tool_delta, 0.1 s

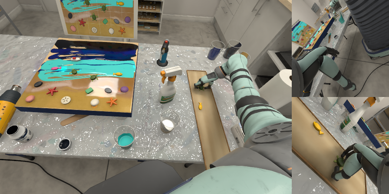R 334 607 477, -4 100 0, -100 -4 -3, 21, tips 14 16 90, 13 63 92, 5 36 62. L -563 510 -91, 6 100 -5, -66 0 -75, 81, tips 13 16 100, 18 -95 101, 3 -95 102. Base. Head -25 50. Camera 611, 4 83 56, 100 -5 0

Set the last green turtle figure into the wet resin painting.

R500501502499500500497t500503501i500497500m500500500 L500500500t500500500i500500500 B500500500 E501500
